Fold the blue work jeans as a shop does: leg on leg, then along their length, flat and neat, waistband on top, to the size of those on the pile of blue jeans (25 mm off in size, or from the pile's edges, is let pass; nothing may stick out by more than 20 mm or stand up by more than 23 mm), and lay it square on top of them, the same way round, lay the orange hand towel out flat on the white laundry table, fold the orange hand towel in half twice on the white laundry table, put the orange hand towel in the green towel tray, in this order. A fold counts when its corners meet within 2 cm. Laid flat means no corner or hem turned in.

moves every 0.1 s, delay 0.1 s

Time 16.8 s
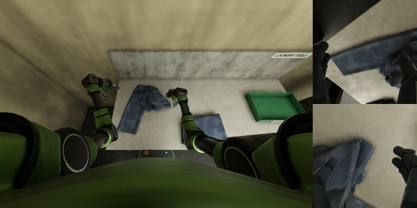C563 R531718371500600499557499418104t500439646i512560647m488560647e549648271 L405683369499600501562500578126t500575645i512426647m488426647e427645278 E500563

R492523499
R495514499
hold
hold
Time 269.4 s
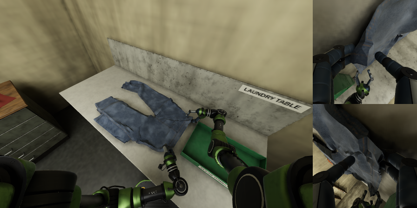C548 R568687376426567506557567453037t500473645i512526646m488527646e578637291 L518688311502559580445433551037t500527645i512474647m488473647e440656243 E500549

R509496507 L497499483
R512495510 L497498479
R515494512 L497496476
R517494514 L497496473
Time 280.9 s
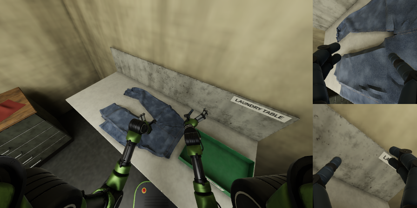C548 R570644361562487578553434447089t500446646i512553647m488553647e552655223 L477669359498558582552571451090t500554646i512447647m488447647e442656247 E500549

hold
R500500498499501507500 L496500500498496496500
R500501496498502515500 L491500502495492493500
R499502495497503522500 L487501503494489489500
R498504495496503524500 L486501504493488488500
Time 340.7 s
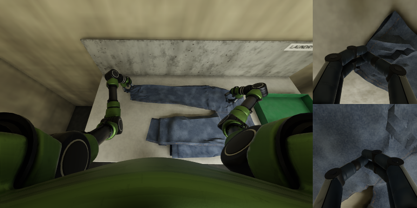C563 R646688357499600501564501423000t500494643i512505645m488507645e594631284 L436690382499600502587500550000t500508644i512493646m488492646e434642289 E500563

R480461494507513501500t500494501i500506501m500504501 L491468474507482498500t500505501i500495501m500495501
R479461493507513501500t500488500i500512500m500511500 L491468472508481498500t500511500i500488500m500489500
R479461493508513501500t500497500i500503500m500503500 L491468472508480498500t500503500i500496500m500496500
R481464494507512501500t500490500i500510500m500511500 L491471474507482498500t500511500i500489500m500489500
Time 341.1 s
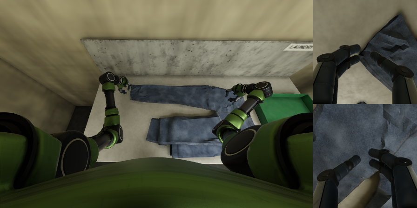C563 R641676355499600508553507415019t500481645i512517646m488517647e588638279 L433680374500599510575493566021t500520645i512482647m488482647e435646278 E500563

R483469495506511501500t500497500i500504500m500504500 L492475477506484499500t500503500i500497500m500496500
R487475497505508501500t500489500i500512500m500512500 L493480482505488499500t500511500i500489500m500489500
R490481498504506501500t500484500i500517500m500517500 L495485486503491499500t500516500i500484500m500484500
R493488498t500476500i500524500m500524500 L496491491t500523500i500476500m500476500
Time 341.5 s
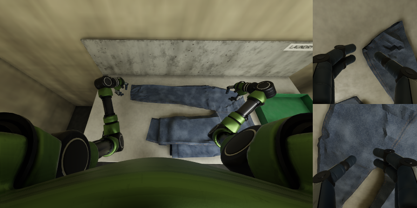C563 R636666354500599515542514411036t500473646i512526647m488526647e583641275 L431672368500599517562487577038t500528645i512473647m488473647e436650268 E500563

Rt500473500i500527500m500527500 L498495496501497500500t500525500i500474500m500474500
L499499498
hold
hold
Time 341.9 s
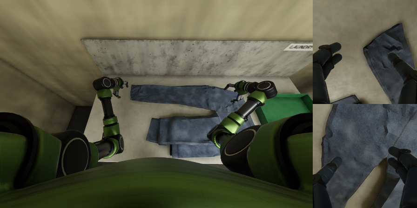C563 R635664354500599517540515410091t500445646i512553647m488553647e581642274 L430670366499598518559486579091t500554646i512447647m488447647e436650265 E500563

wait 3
R500500499
L499499499
hold
hold
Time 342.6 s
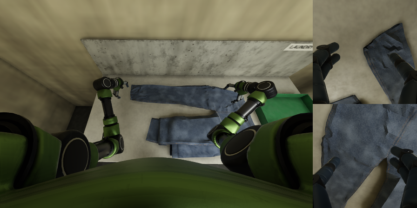C563 R635664354500599517541515410095t500443646i512555647m488555647e581642274 L430670366499598518559486579094t500556646i512445647m488445647e436650265 E500563

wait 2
B497495500
B492485500
B486474499
B481464499
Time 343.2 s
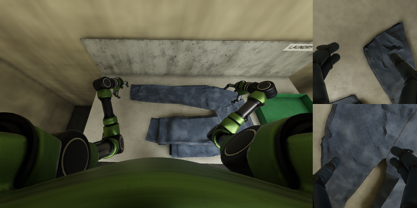C563 R636664354500599516541515410095t500443646i512555647m488555647e583642272 L431671366500598518559486579094t500556646i512445647m488445647e438650264 E500563

B477456498
B474449498
B471444498
B469441499
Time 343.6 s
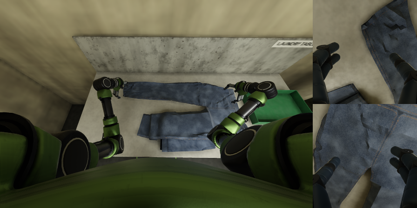C563 R635664354500599517540515410095t500443646i512555647m488555647e582642273 L431670366499598518559486579094t500556646i512445647m488445647e437650265 E500563

B469441498
B470443498
B472446498
B474451499
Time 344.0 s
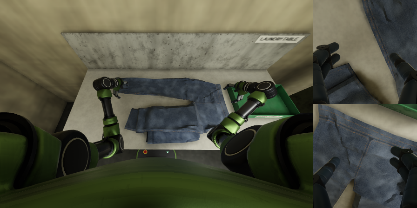C562 R635664354500599517540516410095t500443646i512555647m488555647e581642274 L430670366499598518559486579094t500556646i512445647m488445647e436650265 E500563

B478459499
B483468499
B489478499
B494488499
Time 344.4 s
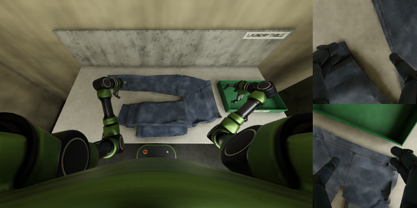C562 R634664355499599517540516410095t500443646i512555647m488555647e580642274 L429670367499598518559486579094t500556646i512445647m488445647e435650266 E500563

hold
hold
hold
hold
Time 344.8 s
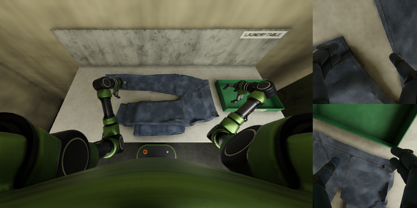C563 R634664354500599517541515410095t500443646i512555647m488555647e581642274 L430670366499598518559486579094t500556646i512445647m488445647e436650265 E500563

hold
R499501495500501500500t500504500i500496500m500496500 L500499493500499500500t500496500i500504500m500504500
R496502492499502500500 L497501487499498500500
R493502488498504500500t500504500 L493502478498496499500t500499500i500500499m500500499
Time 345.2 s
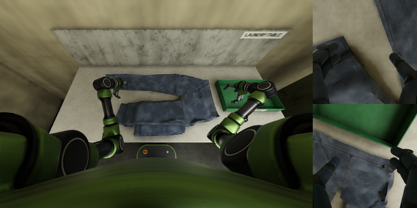C563 R635664354500599517540515410094t500444646i512555647m488555647e581642273 L430670366499598518559486579093t500556646i512445647m488445647e436650265 E500563

R491503483498506501500t500505500i500496500m500497500 L491503470498494499500t500494500i500504500m500504500
R490504477497508501500t500501500i500499500m500499500 L490504461497492499500t500499500i500501500m500501500
R488505473497510501500t500505500i500496500m500497500 L490505454497491499500t500495500i500504500m500504500
R488506471496511501500t500499500i500501500m500500499 L489506449496490499500t500501500i500501500m500501500
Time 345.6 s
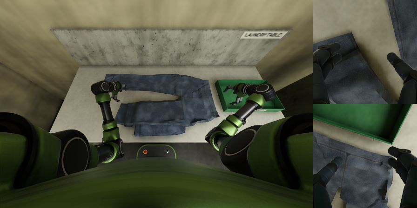C563 R633666349500599515535514407085t500449646i512550647m488551647e578644270 L428671357499599516554487583085t500551646i512449647m488449647e438651258 E500563

R487506471496511501500i500501500 L489506448496490499500i500499500m500499500
R487507470496511501500m500501500 L487507448495489499500t500502500i500499500m500499500
R487508470496511501500 L486507448495489499500
R487510469495512502500 L486508448495489499500
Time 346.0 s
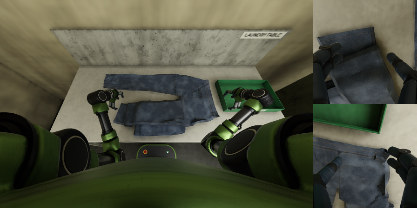C562 R629668340500599510523510403085t500449646i512551647m488551646e572648264 L425673341499599512544490589085t500551646i512449647m488449647e441652244 E500563

R487513469495512502500 L487510448495489499500
R488520470495510501500 L488516450495490499500
R489527472496508500500 L487522454496492500500
R491531476496506500500 L488525460496494500500
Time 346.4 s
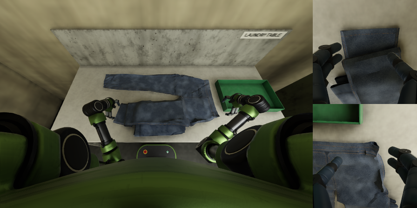C562 R625672330499600505510505401086t500448646i512551647m488551647e565650258 L420676325499600506533494594085t500552646i512449647m488449647e447650232 E500563

R493531480496505500500 L489525467496495500500
R494527485 L491520476
R495521489498503500500 L494516483498497500500
R497513493 L496509490
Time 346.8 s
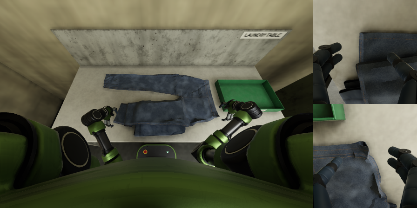C562 R622682324499600501504501400086t500448646i512551647m488551647e558651253 L417684313499600502527498596085t500552646i512449647m488449647e454648224 E500563

R498506496499501500500 L498504494499499500500
hold
L500500499
R500499500
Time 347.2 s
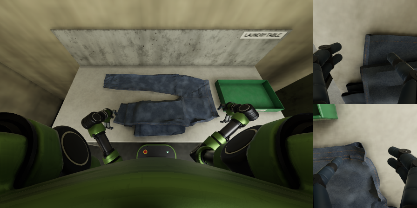C562 R621686322499600500502500400086t500448646i512551647m488551647e557652251 L416687311499600501525499597085t500552646i512449647m488449647e456647223 E500563

hold
R497497500
R491495501 L500500501
R489494502 L501499502
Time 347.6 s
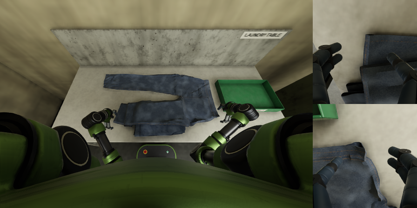C562 R621685322499600500503500400086t500448646i512551647m488551647e557652251 L416687311499600501525499597085t500552646i512449647m488449647e455647223 E500563

R491495502
hold
hold
L500500499
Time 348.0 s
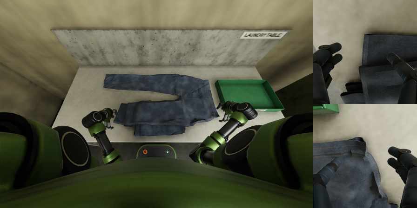C562 R619684323499600500503500400086t500448646i512551647m488551647e556652251 L417686312499600501525499597085t500552646i512449647m488449647e455647223 E500563

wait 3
R500501499 L499502499
R500508499e500509500 L499509499e500509501
R500517499e500518500 L499518499e500518500
R499526499e499526499 L500526499e500526500
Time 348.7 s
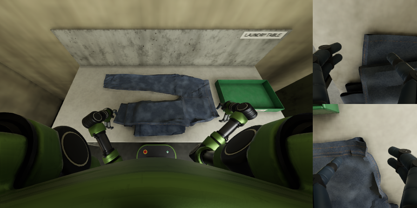C562 R619684323499600500503500400086t500448646i512551647m488551647e556652251 L416687312499600501525499597085t500552646i512449647m488449647e455647223 E500563

R499529499e499528499 L500529499e500528500
R499527499e499528500 L500527499e499528500
R500521499e500524500 L500521499e499525501
hold
